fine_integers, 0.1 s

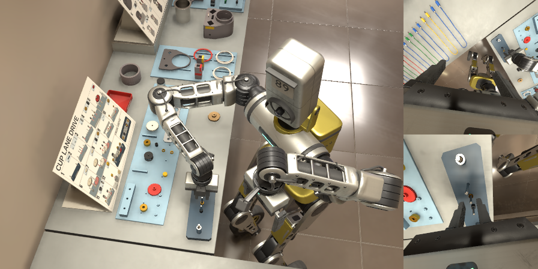R 333 -58 79, 1 0 -100, -80 60 -1, 27. L 331 231 474, 0 0 -100, 0 -100 0, 110. Base. Camera 714 584 1482, -30 -50 -81, -85 52 -1
33318,-5835,7905,-13972,28102,-77,2671,33124,23147,47410,-31414,-5,0,11000,0,0,0

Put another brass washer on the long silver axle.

33187,-7832,11462,-14519,27827,-89,2671,33117,23144,47413,-31414,-4,-2,11000,-8,0,0
